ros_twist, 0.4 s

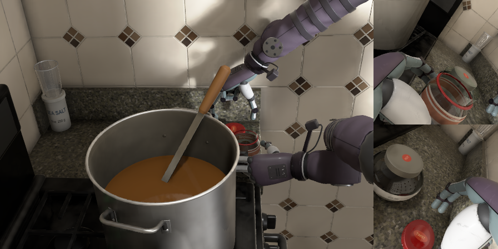R 589 -367 976, 0 0 -100, 100 4 0, 86, tips 15 -9 139, 23 92 141, 7 93 140, -9 32 70, -23 32 62. L 562 -219 972, 47 -81 -34, -87 -50 0, 99, tips 15 15 140, 23 -100 141, 6 -99 140, -9 -32 71, -22 -32 63. Camera 581 674 1668, 11 -82 -57, -99 -10 -5

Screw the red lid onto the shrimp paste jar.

right_twist: {linear: {x: -0.002, y: 0.000, z: -0.094}, angular: {x: 0.00, y: 0.00, z: 0.00}}
right_gripper: {position: 0.086}
right_thumb: {thumb_x: 0.000, thumb_y: 0.000, thumb_z: 0.000}
right_index: {index_x: 0.000, index_y: 0.000, index_z: 0.000}
right_middle: {middle_x: 0.000, middle_y: 0.000, middle_z: 0.000}
right_ring: {ring_x: 0.000, ring_y: 0.000, ring_z: 0.000}
right_little: {little_x: 0.000, little_y: 0.000, little_z: 0.000}
left_twist: {linear: {x: 0.001, y: 0.001, z: 0.000}, angular: {x: 0.00, y: 0.00, z: 0.00}}
left_gripper: {position: 0.083}
left_thumb: {thumb_x: 0.000, thumb_y: -0.015, thumb_z: 0.000}
left_index: {index_x: 0.000, index_y: 0.017, index_z: 0.000}
left_middle: {middle_x: 0.001, middle_y: 0.017, middle_z: 0.000}
left_ring: {ring_x: 0.000, ring_y: 0.000, ring_z: 0.000}
left_little: {little_x: 0.000, little_y: 0.000, little_z: 0.000}
